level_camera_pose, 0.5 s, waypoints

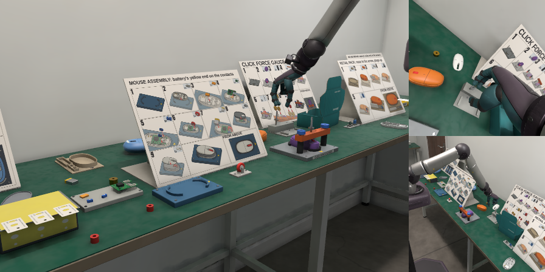R 297 261 1428, 1 100 -1, -65 2 76, 30, tips 15 24 124, 24 70 125, 6 69 125, -10 41 66, -21 39 60. Base. Camera 1187, 0 27 96, 100 -1 0
R574565607501600499435502576030t500500500i500500500m500500500r500500500l500500500 B500500500

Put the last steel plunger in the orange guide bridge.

R572575618500600500436500577031m500501500
